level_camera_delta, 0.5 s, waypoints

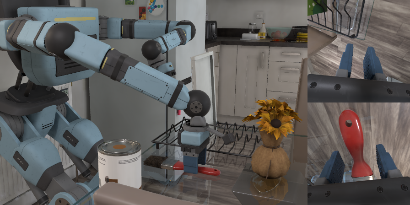R 114 418 1009, 0 100 0, -42 0 -91, 60. L 56 304 1458, 38 91 -18, -82 42 39, 23. Camera 1201, 0 23 97, 100 0 0

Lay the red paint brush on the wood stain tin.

R500509499500500500500 L500500500
